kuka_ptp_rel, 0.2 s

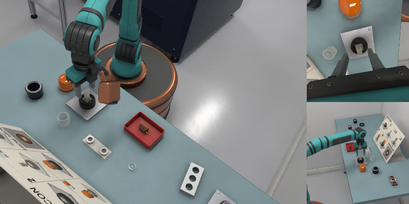R joints -35 1 97 0 81 -65, 558 354 91, 0 0 -100, -98 -18 0, 51. Camera 876 900 854, -49 -38 -78, -74 65 15

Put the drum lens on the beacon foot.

PTP_REL {A1 1.10, A2 2.51, A3 -3.50, A4 0.01, A5 1.01, A6 -1.13}
GRIP(55.6)
